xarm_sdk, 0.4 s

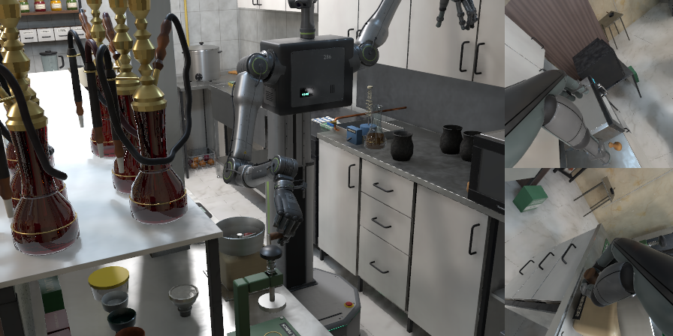R 659 -449 973, 1 -41 -91, 100 0 1, 0, tips 19 48 146, 21 59 148, 7 53 74, -12 51 67, -26 50 60. L 446 406 1588, 0 0 -100, -100 0 0, 114, tips 18 13 147, 25 -124 148, 5 -124 149, -15 -125 145, -33 -123 122. Camera 2056 -1170 1775, -86 39 -33, 42 91 -3
right.set_servo_cartesian([658.8, -448.6, 972.6, 179.6, 24.1, 90.1])
right.set_gripper_position(0)
right.move_thumb(19.3, 48.1, 146.3)
right.move_index(20.6, 59.5, 148.0)
right.move_middle(7.5, 53.4, 74.0)
right.move_ring(-11.9, 50.8, 66.9)
right.move_little(-26.2, 49.8, 60.5)
left.set_servo_cartesian([446.2, 406.2, 1587.8, 179.8, 0.0, -90.0])
left.set_gripper_position(850)
left.move_thumb(17.9, 12.6, 147.0)
left.move_index(25.1, -124.1, 148.4)
left.move_middle(4.8, -124.5, 149.1)
left.move_ring(-14.9, -125.3, 144.7)
left.move_little(-33.4, -122.9, 122.4)

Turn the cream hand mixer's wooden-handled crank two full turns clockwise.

right.set_servo_cartesian([624.2, -448.2, 929.4, 180.0, 23.9, 90.3])
right.move_thumb(23.1, 79.8, 130.7)
right.move_index(26.7, 26.1, 128.8)
right.move_middle(7.5, 53.2, 74.4)
right.move_ring(-12.0, 50.3, 67.0)
right.move_little(-25.4, 49.0, 60.9)
left.set_servo_cartesian([444.3, 406.7, 1588.4, 180.0, 0.0, -90.0])
